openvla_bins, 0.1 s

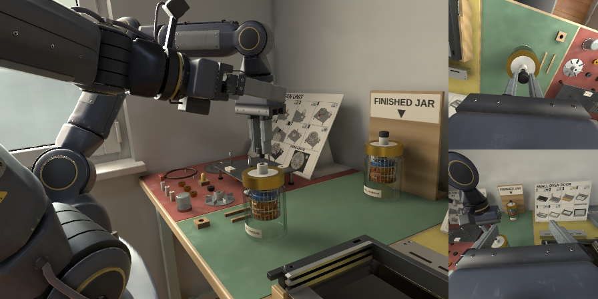R 44 -88 500, 86 8 51, 49 16 -85, 110. L 81 -5 700, 9 97 23, -58 -14 80, 22. Camera 368, -9 -97 -23

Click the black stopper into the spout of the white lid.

128 128 128 128 128 128 255 128 130 128 128 128 128 31
